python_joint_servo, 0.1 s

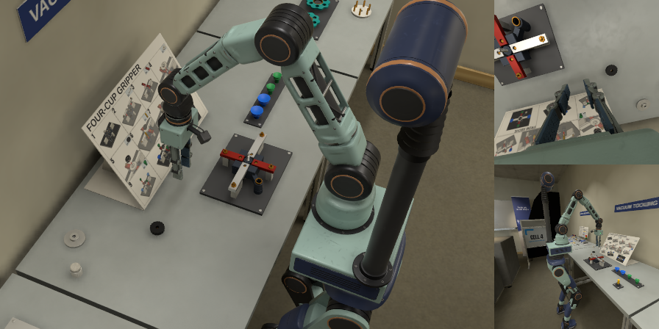R joints -3 25 -6 115 4 40 -5, 465 -14 145, 0 0 -100, 0 100 0, 36. Torso joints 387. Base. Camera -70 937 1424, 23 -61 -76, -92 -39 4
arm.servo_j([-0.052, 0.445, -0.100, 2.004, 0.070, 0.697, -0.094])
arm.gripper.move(0.036)
torso.move(0.387)
base.move(0.000, 0.000, 0.000)

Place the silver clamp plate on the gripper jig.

arm.servo_j([-0.056, 0.440, -0.099, 1.997, 0.068, 0.707, -0.092])
